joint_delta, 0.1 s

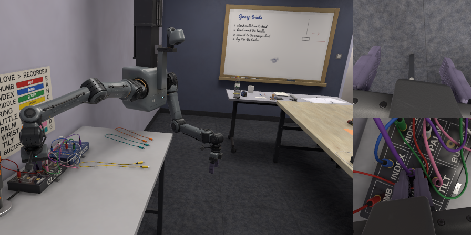R joints 152 75 76 44 62 73 -1, -68 -809 866, -38 34 -86, 67 74 0, 11. L joints 16 -6 -24 80 7 -97 19, 489 48 614, 0 0 -100, 0 -100 0, 94. Torso joints 284. Base. Camera 896 -1538 1436, -38 88 -29, 91 41 5

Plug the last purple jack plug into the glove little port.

R474505514505512474506489 L500501501502500499499500 B500500500
